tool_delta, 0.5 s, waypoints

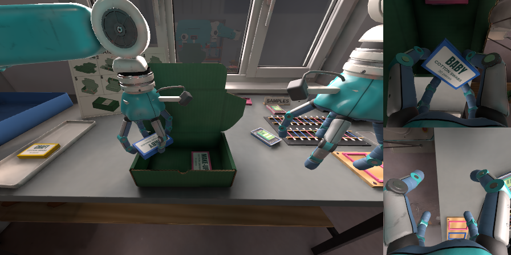R 235 165 176, 1 100 0, 72 -1 70, 97, tips 0 -55 123, 55 0 123, 0 55 123, -55 0 123. L -99 205 239, 0 100 -1, 71 0 -70, 52, tips 0 41 123, 43 0 123, 0 -24 120, -45 0 123. Base. Head 0 35. Camera 1043, 0 57 82, 100 0 0

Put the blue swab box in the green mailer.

R500500500500500500501t500500500i500500500m500500500r500500500 L522524519500500500485t500492499i485498498m500500500r515498498 B500500500
